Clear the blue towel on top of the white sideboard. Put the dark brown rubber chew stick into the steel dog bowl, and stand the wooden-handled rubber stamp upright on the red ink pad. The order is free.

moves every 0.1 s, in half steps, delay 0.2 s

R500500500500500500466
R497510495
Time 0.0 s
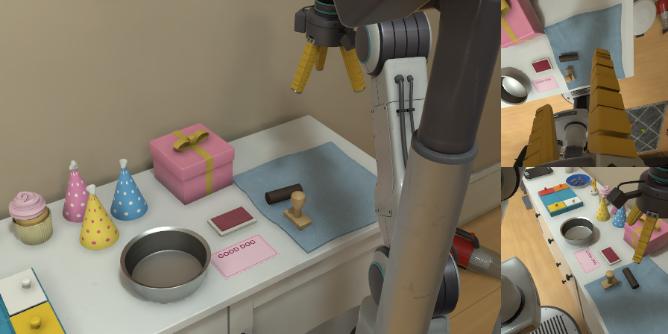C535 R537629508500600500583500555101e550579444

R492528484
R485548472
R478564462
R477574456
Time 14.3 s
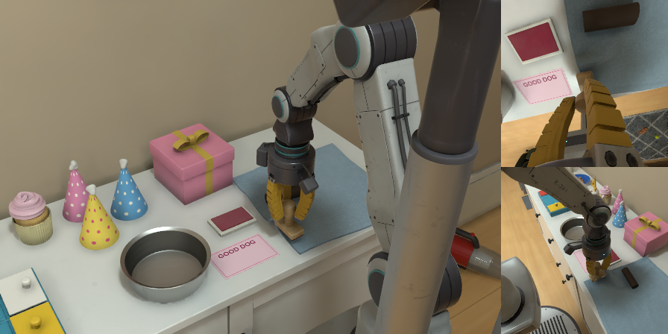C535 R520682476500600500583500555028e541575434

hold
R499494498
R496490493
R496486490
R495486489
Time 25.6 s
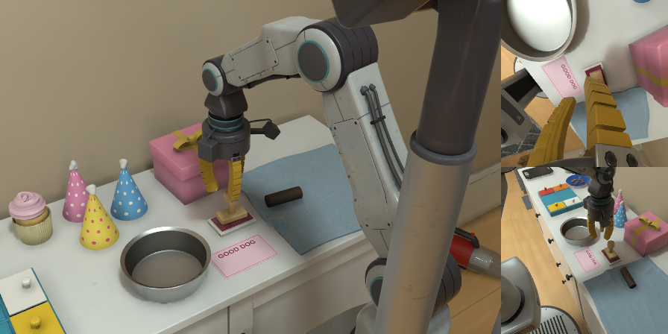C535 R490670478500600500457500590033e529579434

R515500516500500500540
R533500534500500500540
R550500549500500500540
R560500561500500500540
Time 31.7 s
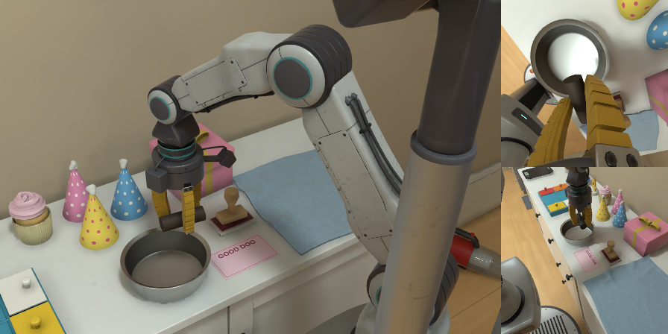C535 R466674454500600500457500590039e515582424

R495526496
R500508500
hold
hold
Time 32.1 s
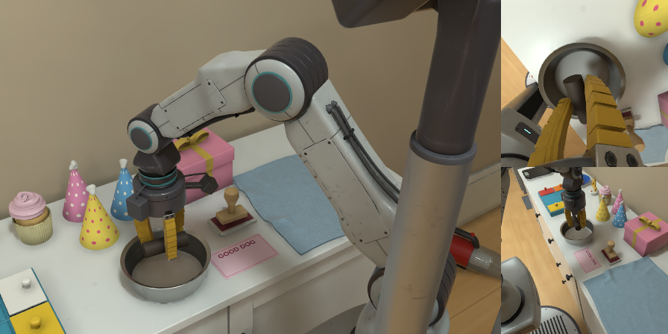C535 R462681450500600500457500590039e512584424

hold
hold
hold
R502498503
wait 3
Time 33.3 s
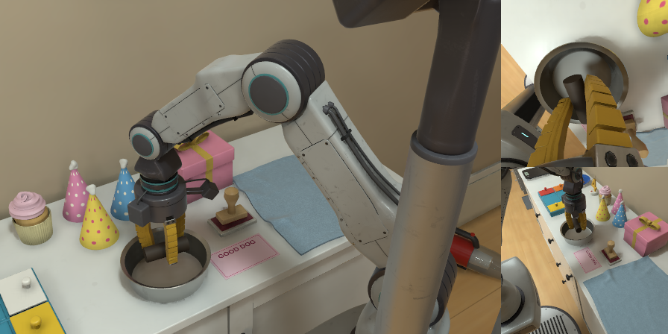C535 R462686451500600500457500590039e509587426

R503532501501500502526
R501514502
R501504502500500500500
hold
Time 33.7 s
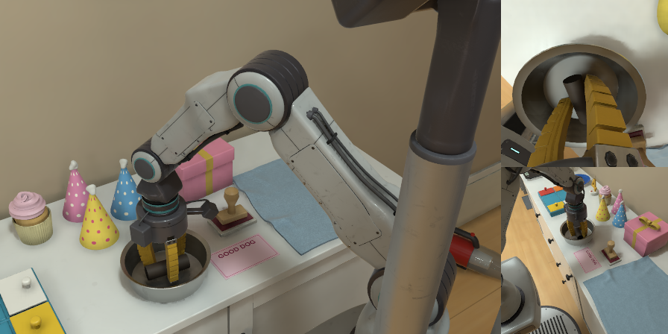C535 R462696451500600500457500590039e506590428

hold
hold
hold
hold
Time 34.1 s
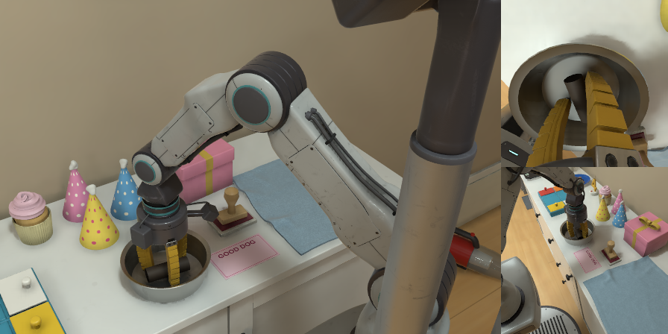C535 R462696451500600500457500590058e506590428

hold
hold
R503478501
R503454501
R501430502
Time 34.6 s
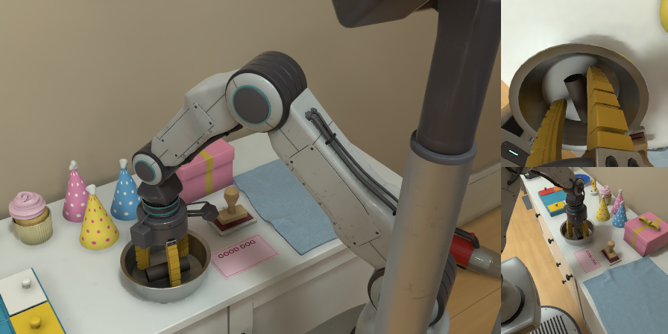C535 R462696451500600500457500590064e507589427

R503416501500500500537
R511408495
R520408490
R533418484
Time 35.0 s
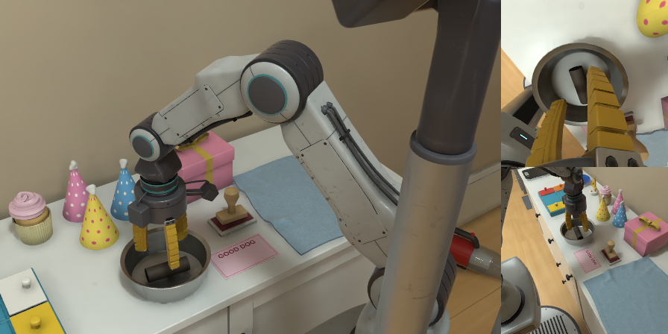C535 R463679451500600500457499590064e514582423

R540430482
R537446484
R527464487
R515482493
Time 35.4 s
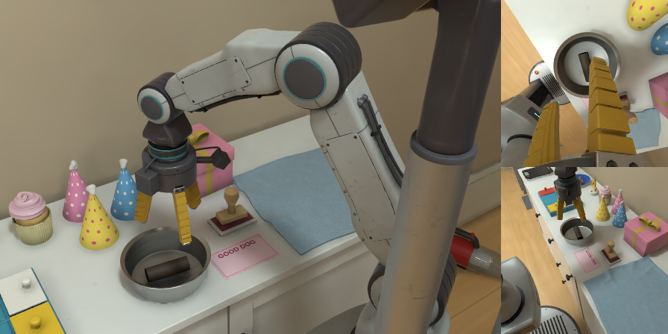C535 R470662447499600501457499590094e525575417

hold
hold
hold
hold
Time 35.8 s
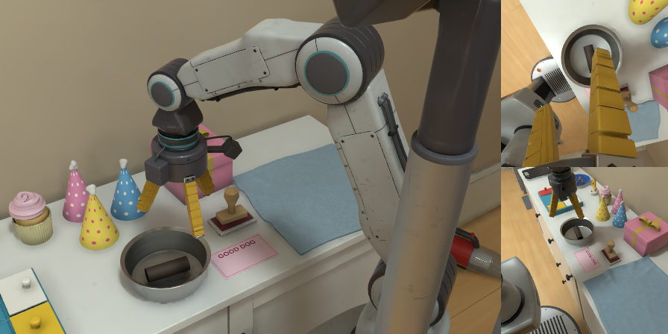C535 R472658445500600500457500590101e527573416

hold
hold
hold
hold
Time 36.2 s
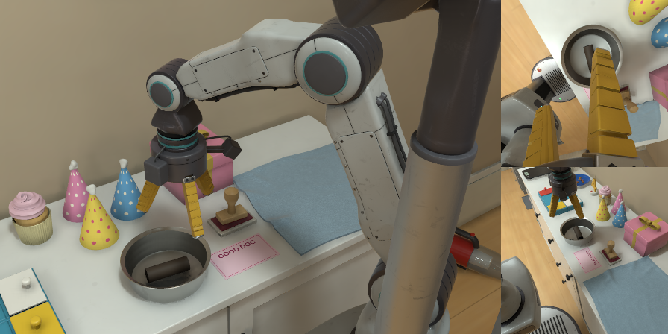C535 R472659445500600500457500590101e527573416

hold
hold
hold
hold
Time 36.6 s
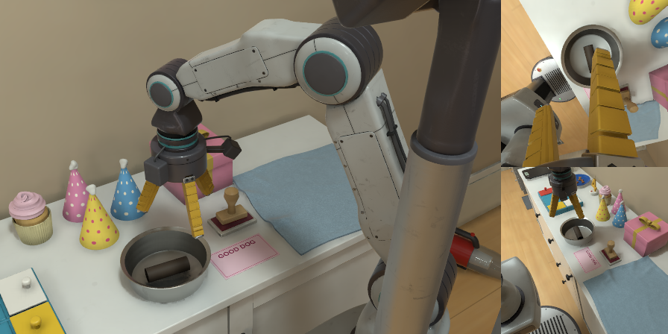C535 R472659445500600500457500590101e527573416

done
